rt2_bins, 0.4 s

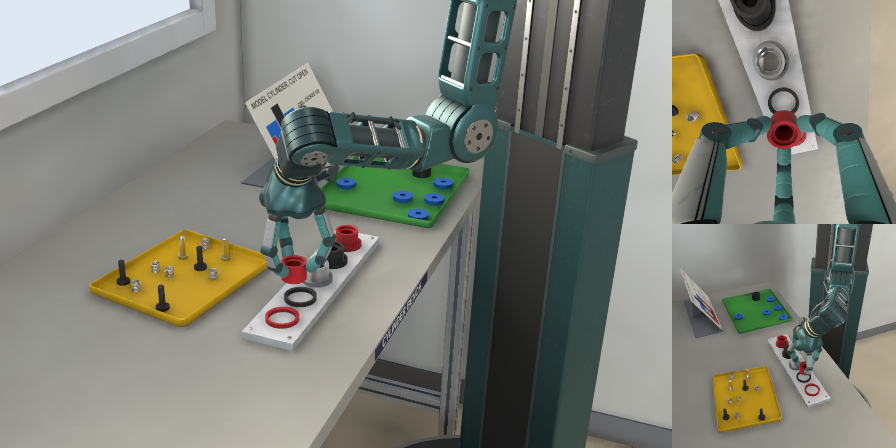R 351 -104 908, -1 0 -100, 27 96 -1, 34, tips 0 -25 152, 22 13 152, -22 12 152. Base. Camera 1043 892 1576, -55 -71 -45, -79 61 1

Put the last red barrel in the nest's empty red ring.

0 157 146 113 128 127 132 222 128 128 128 128 128 128 128 128 128 128 128 128
